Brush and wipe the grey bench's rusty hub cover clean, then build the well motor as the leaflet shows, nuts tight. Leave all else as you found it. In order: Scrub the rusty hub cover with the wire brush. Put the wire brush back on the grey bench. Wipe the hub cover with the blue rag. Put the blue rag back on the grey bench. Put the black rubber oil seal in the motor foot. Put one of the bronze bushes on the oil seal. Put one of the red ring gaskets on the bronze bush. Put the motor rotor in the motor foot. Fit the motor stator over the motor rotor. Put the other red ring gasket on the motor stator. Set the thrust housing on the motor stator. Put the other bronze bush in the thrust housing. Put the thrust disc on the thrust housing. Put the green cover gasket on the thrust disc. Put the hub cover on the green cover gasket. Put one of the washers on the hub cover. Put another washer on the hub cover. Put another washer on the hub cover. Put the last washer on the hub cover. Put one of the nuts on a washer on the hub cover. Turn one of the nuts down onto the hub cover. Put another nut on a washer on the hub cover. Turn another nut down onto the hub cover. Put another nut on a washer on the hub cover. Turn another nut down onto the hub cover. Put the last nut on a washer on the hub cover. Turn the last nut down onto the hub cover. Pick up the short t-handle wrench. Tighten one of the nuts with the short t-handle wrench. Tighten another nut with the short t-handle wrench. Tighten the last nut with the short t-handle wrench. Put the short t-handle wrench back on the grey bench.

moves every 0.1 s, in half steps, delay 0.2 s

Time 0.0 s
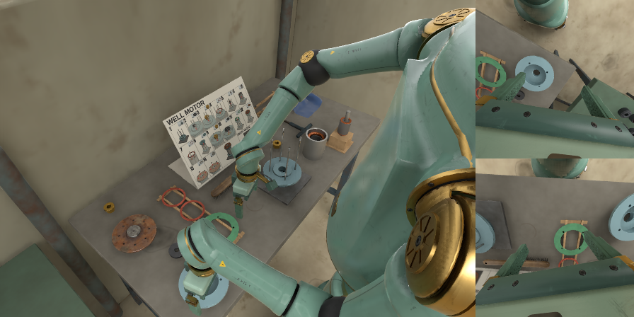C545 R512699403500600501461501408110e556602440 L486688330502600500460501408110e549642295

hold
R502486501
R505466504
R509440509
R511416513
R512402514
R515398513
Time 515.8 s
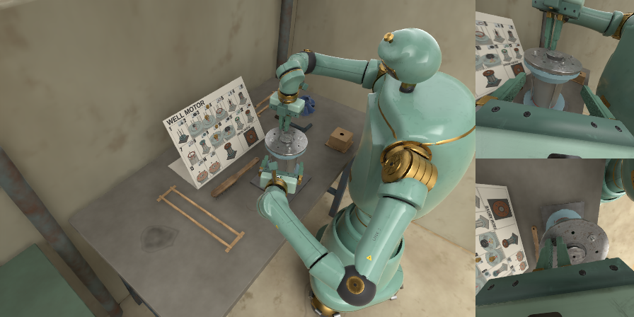C545 R546680474499600499585501447009e570648537 L543687438526512596597501474109e575686331

R502500501501500498508
hold
hold
R500498500500496500500
R500498500500480500500
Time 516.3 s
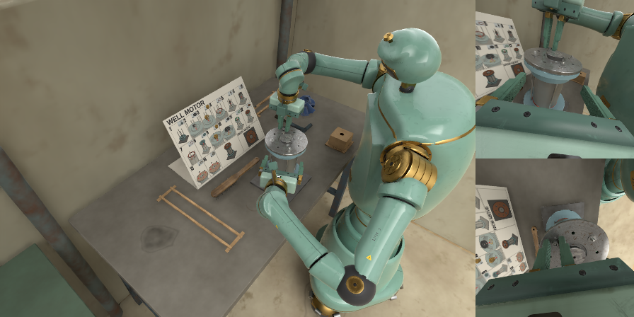C545 R546680474499600500585500447017e570648536 L543687438526512596597501474109e575686331

R501500498499460502500
R501500498499434502500
R501500498500414500500
R500498500500398500500
R500498500500390500500
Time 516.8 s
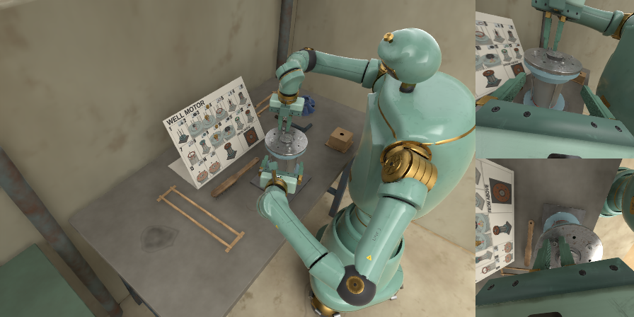C545 R545680474499600499599501489017e571645537 L543687438526512596597501474109e575686331

R501498498500386500500
R501498498500384500500
R500498500500384500500e505480504
R502498501500384500500
R502500501500384500500
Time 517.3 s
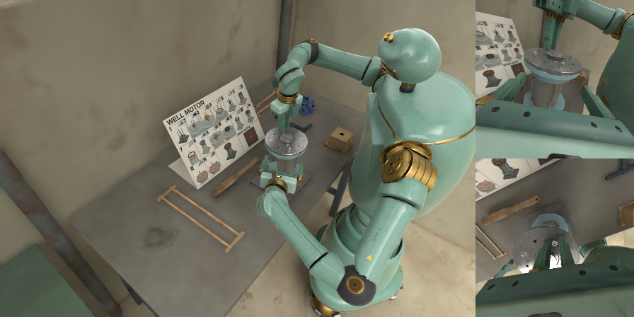C545 R544680473501600499561500579017e572637538 L543687438526512596597501474109e575686331

R503500500498384499500
R500498500498384499500
R500498500499384502500
R500498500499386502500
R503500500500386500500
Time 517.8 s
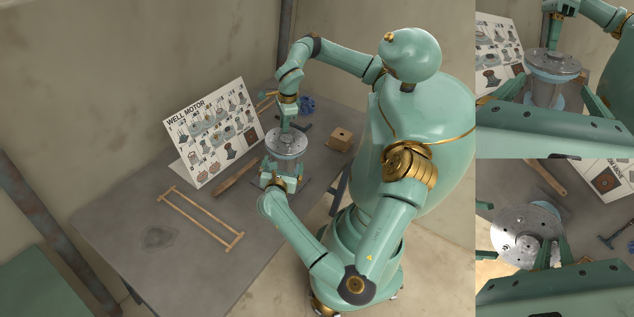C545 R544680471501600500461501592017e573631538 L543688438526512596597501474109e575686331

R502500501500384500500
R500498500500384500500e503488500
R500498500498384499500
R501500498498384499500
R502498501500384500500
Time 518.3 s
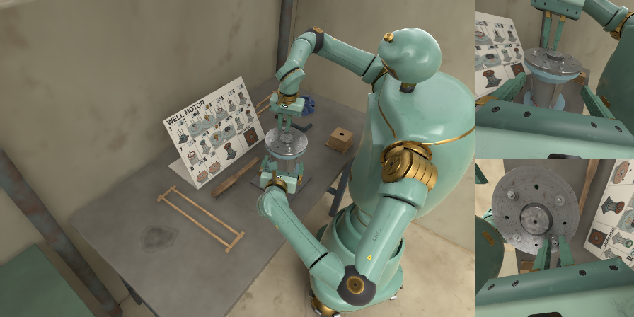C545 R545680471501600501401501513017e574627538 L543688438526512596597501474109e574686331

R503498500500384500500
R503498500500384500500
R500500500500386500500
R502500501500392500500
R500498500500402500500
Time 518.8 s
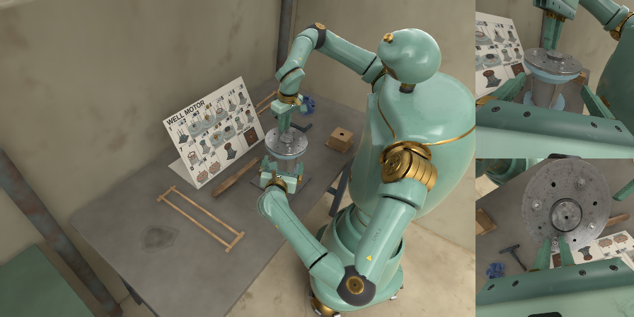C545 R546680471500600501439501421017e576622538 L543688438526512596597501474109e574686331

R500498500500422500500
R500500500500444500496
R502500501500468500500
R502498501500488500496
hold
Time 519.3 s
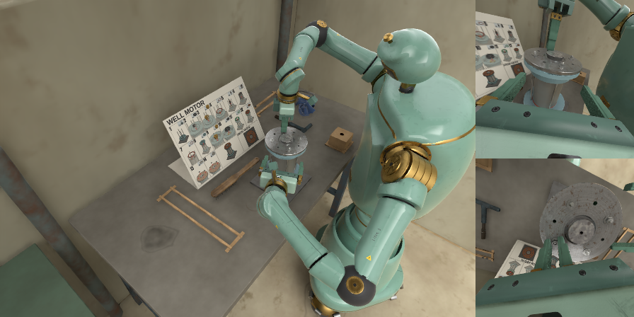C545 R547680472499600501497501400013e576621537 L543688438526512596597501474109e574686331

R502498501500502500497
hold
R502498501500504500500
R502498501500516500500
R502500501500532500500
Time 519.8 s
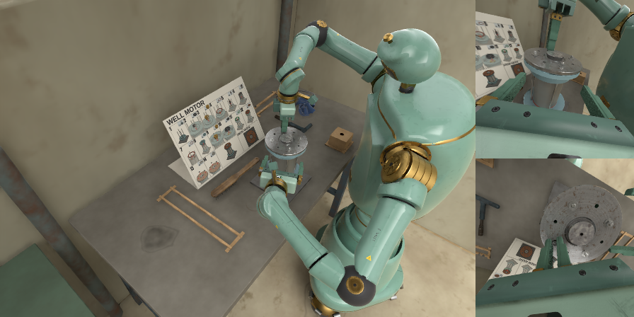C545 R547680472499600501497501400009e576621537 L543688438526512596597501474109e574686331

R502500501500552500500
R502500501500568500500
R502500501500584500500
R502500501500594500500e493514502
R502500501500600500500e494518501
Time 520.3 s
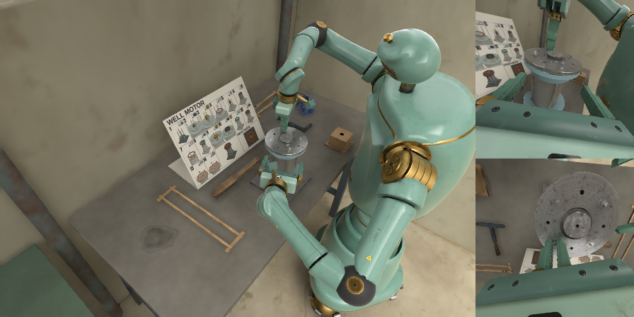C545 R546680471500600501449501414009e576622538 L543688438526512596597501474109e574686331

R502500501500602500500
R502500501500602500500
R502500501501602498500
R502500501501602498500
R502500501500602500500
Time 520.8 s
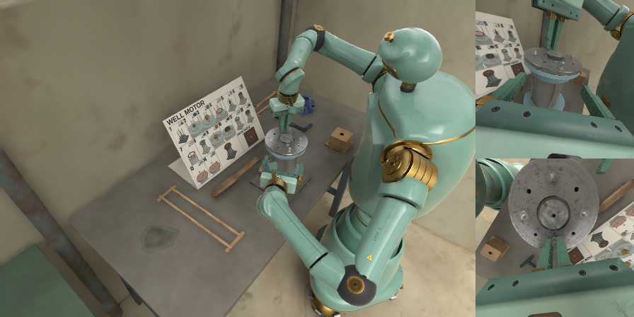C545 R545680470501600501401501488009e575626538 L543688438526512596597501474109e575686331

R502500501502602501500
R502500501502602501500
R502500501500602500500e494522501
R502500501500602500500e495524504
R503500502500602500500e494522501
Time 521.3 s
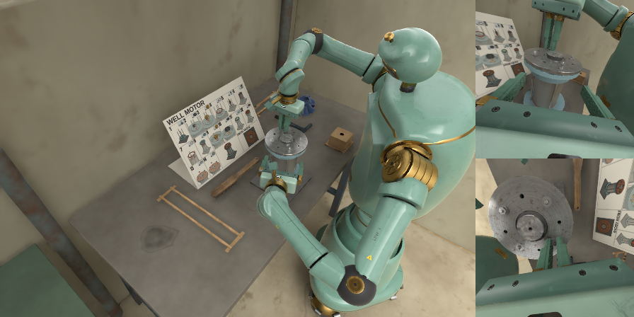C545 R544680471501600500431501572009e574629538 L543687438526512596597501474109e575686331

R503500502500602500500
R503500502500602500500
R503500502500600500500
R503500500500602500500
R503500500501602498500
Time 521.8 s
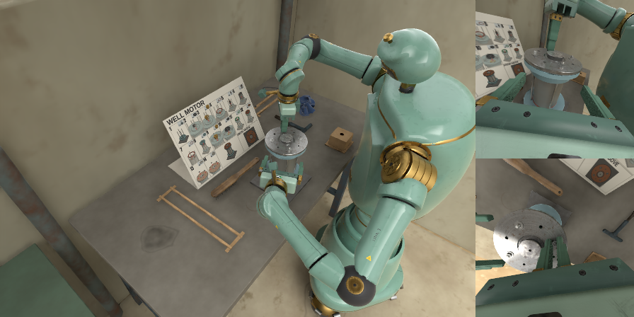C545 R543680472500600499515501599009e573635539 L543687438526512596597501474109e575686331

R503500500501602498500
R504500501500602500500
R503500500500602500500e495530496
R503500500500602500500
R503500500500602500500
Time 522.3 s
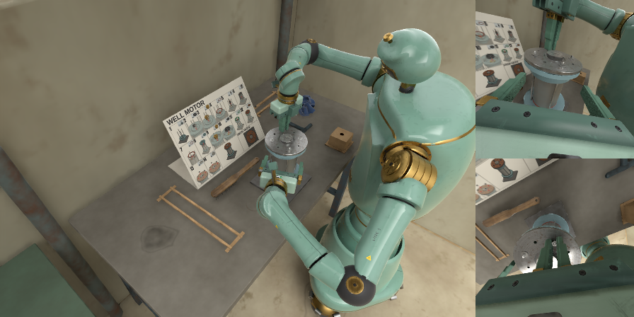C545 R544680473499600499588501547009e571640538 L542688438526512596597501474109e575686331

R503500500500600500500
R503500500498590499500
R503500500498578499500
R503500500500560500500
R503500500500542500500
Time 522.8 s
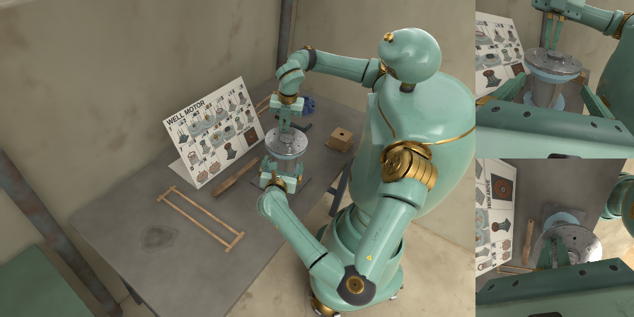C545 R545680473499600499594501465009e570646537 L543688438526512596597501474109e575686331

R503500500500522500500
hold
hold
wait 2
R502500501498500499508
hold
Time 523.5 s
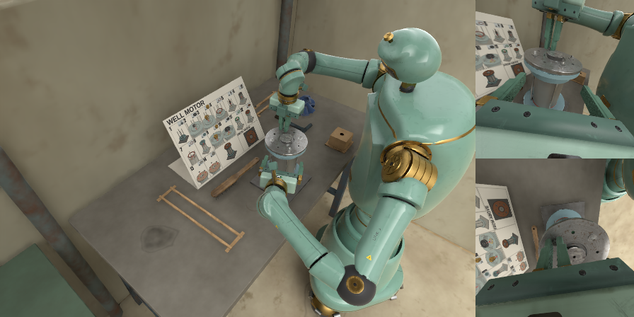C545 R546680473498600500585501447009e570647536 L543688438526512596597501474109e575686331

hold
hold
R501498498502496501500
R501498498502480501500
R501498498500460500500
R502498501500434500500
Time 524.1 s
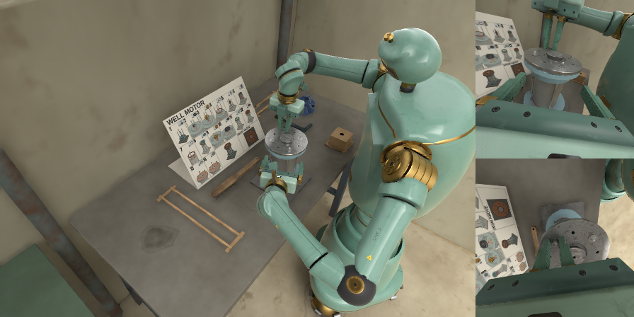C545 R546680473499600500586501449017e570647536 L543688438526512596597501474109e575686331

R502498501500414500500
R502498501500398500500e504480505
R500500500500388500500
R500500500500384500500
R501498498500384500500
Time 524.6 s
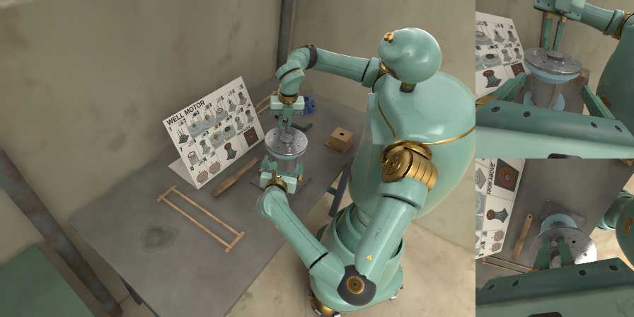C545 R545680474499600499598501518017e571642538 L543687438526512596597501474109e575686331

R503498500500384500500
R502498501500384500500
R502498501498386499500
R500498500498384499500
R500500500500384500500e503484500
